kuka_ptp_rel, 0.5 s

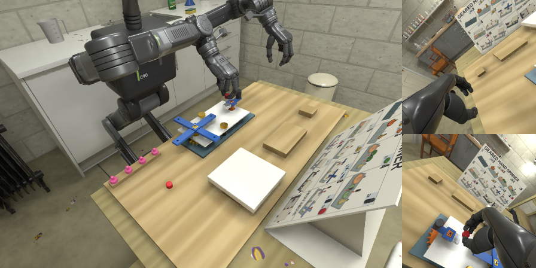R joints 119 9 -92 106 -107 90 -82, 456 67 132, 0 0 -100, 100 0 0, 12, tips 15 33 124, 24 59 126, 7 60 125, -10 42 57, -21 42 52. L joints 140 74 -112 115 83 -73 42, 487 338 164, 0 0 -100, -100 0 0, 35, tips 15 -22 125, 24 -72 125, 6 -72 125, -10 -40 66, -22 -40 59. Torso joints 182. Base. Camera 879 -467 519, -57 52 -64, 72 69 -8

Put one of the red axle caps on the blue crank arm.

R: PTP_REL {A1 -1.21, A2 -3.82, A3 -1.12, A4 -1.97, A5 -1.31, A6 -0.32, A7 2.11}
R: GRIP(0.0)
R: SET_thumb({thumb_x 0.6, thumb_y 1.9, thumb_z -0.7})
R: SET_index({index_x 0.0, index_y -1.1, index_z -0.5})
R: SET_middle({middle_x -0.4, middle_y -1.8, middle_z -0.3})
R: SET_ring({ring_x -0.7, ring_y 0.5, ring_z -0.9})
R: SET_little({little_x -0.7, little_y 0.1, little_z -1.0})
L: PTP_REL {A1 0.02, A2 -0.06, A3 0.03, A4 0.04, A5 0.00, A6 -0.06, A7 0.08}
L: GRIP(35.2)
